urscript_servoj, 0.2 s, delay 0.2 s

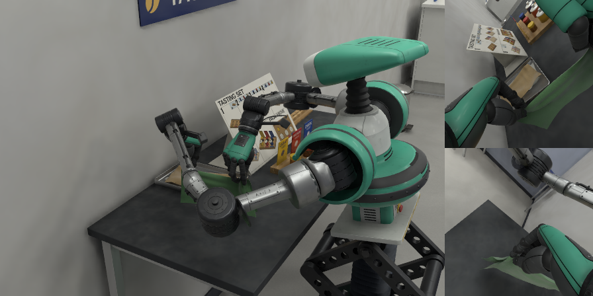R joints 96 18 -77 113 85 -66 5, 344 142 986, 5 -1 -100, 2 100 -1, 0, tips 13 42 124, 24 49 125, 2 49 125, -10 43 56, -22 42 51. L joints 74 46 -47 96 97 -85 -51, 528 141 986, 15 0 -99, 2 100 0, 0, tips 15 -39 125, 23 -49 125, 8 -50 126, -10 -42 56, -22 -42 51. Torso joints 212. Base. Camera -245 1260 1676, 46 -78 -42, -87 -49 -3
servoj([1.6694, 0.3107, -1.3514, 1.9685, 1.4834, -1.1460, 0.0943]) # right
rq_move(255) # right
set_thumb([0.013, 0.042, 0.124]) # right
set_index([0.024, 0.049, 0.125]) # right
set_middle([0.002, 0.049, 0.125]) # right
set_ring([-0.010, 0.043, 0.056]) # right
set_little([-0.022, 0.042, 0.051]) # right
servoj([1.2916, 0.8002, -0.8191, 1.6720, 1.6887, -1.4782, -0.8833]) # left
rq_move(255) # left
set_thumb([0.015, -0.039, 0.125]) # left
set_index([0.023, -0.049, 0.125]) # left
set_middle([0.008, -0.050, 0.126]) # left
set_ring([-0.010, -0.042, 0.056]) # left
set_little([-0.022, -0.042, 0.051]) # left
set_torso([0.212])
set_base([0.000, 0.000, 0.0000])

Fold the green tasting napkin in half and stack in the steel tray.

servoj([1.6716, 0.3088, -1.3517, 1.9731, 1.4804, -1.1469, 0.1015]) # right
set_thumb([0.017, 0.065, 0.114]) # right
set_index([0.021, 0.038, 0.121]) # right
set_middle([0.005, 0.039, 0.119]) # right
set_little([-0.021, 0.042, 0.051]) # right
servoj([1.2894, 0.8062, -0.8164, 1.6814, 1.6908, -1.4772, -0.8805]) # left
set_thumb([0.017, -0.065, 0.115]) # left
set_index([0.020, -0.037, 0.120]) # left
set_middle([0.004, -0.038, 0.119]) # left
set_little([-0.021, -0.042, 0.051]) # left
set_base([0.035, -0.008, -0.0015])
